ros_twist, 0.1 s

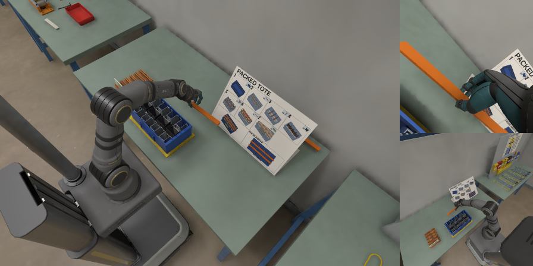R 517 90 142, -5 0 -100, 100 3 -5, 14, tips 12 24 105, 19 50 106, 3 51 105. Base. Camera 61 -450 1031, 36 39 -85, 74 -67 0

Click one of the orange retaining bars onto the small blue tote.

twist: {linear: {x: -0.103, y: 0.068, z: 0.004}, angular: {x: 0.00, y: 0.00, z: 0.00}}
gripper: {position: 0.000}
thumb: {thumb_x: 0.000, thumb_y: 0.000, thumb_z: 0.000}
index: {index_x: 0.000, index_y: 0.000, index_z: 0.000}
middle: {middle_x: 0.000, middle_y: 0.000, middle_z: 0.000}
cmd_vel: {linear: {x: 0.000, y: 0.000}, angular: {z: 0.00}}
